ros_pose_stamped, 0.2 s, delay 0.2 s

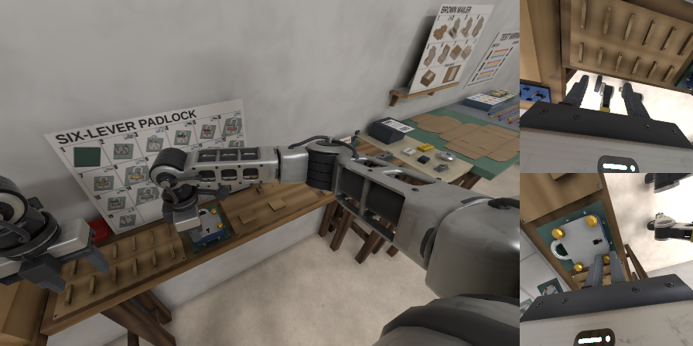R 441 -8 54, 0 0 -100, -100 5 0, 14. L 412 207 92, 0 0 -100, 6 -100 0, 61. Base. Camera 117 -36 487, 70 -32 -64, -42 -91 0
right_pose: {position: {x: 0.4410, y: -0.0081, z: 0.0542}, orientation: {x: 0.687, y: -0.726, z: 0.000, w: 0.002}}
right_gripper: {position: 0.0136}
left_pose: {position: {x: 0.4117, y: 0.2074, z: 0.0922}, orientation: {x: -1.000, y: -0.030, z: 0.001, w: 0.001}}
left_gripper: {position: 0.0614}
base: {forward: 0.0000, left: 0.0000, turn_left: 0.000}

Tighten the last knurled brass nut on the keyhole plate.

right_pose: {position: {x: 0.4417, y: -0.0084, z: 0.0543}, orientation: {x: 0.269, y: -0.963, z: -0.002, w: 0.001}}
right_gripper: {position: 0.0000}
left_pose: {position: {x: 0.4118, y: 0.2074, z: 0.0919}, orientation: {x: -1.000, y: -0.030, z: 0.001, w: 0.001}}
